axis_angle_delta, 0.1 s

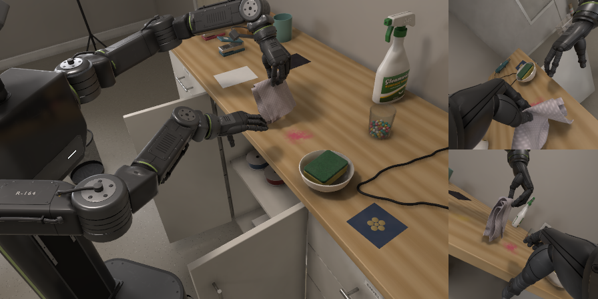R 481 313 953, 26 40 -88, 72 52 45, 81, tips 13 -10 103, 18 89 104, 3 90 105, -11 90 102, -24 88 86. L 522 460 1029, 3 -3 -100, -74 68 -4, 0, tips 12 -28 105, 19 -40 105, 4 -42 105, -10 -38 102, -24 -40 92. Camera 773 -417 1562, -35 69 -64, 93 35 -13

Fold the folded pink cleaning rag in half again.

right position: 0.0 0.0 0.0; thumb: 0.0 0.0 0.0; index: 0.0 0.0 0.0; middle: 0.0 0.0 0.0; ring: 0.0 0.0 0.0; little: 0.0 0.0 0.0
left gripper: 0.0; thumb: 0.1 -1.8 -0.7; index: -0.2 0.9 -0.4; middle: 0.0 0.5 -0.3; ring: 0.0 0.0 0.0; little: 0.0 0.0 0.0
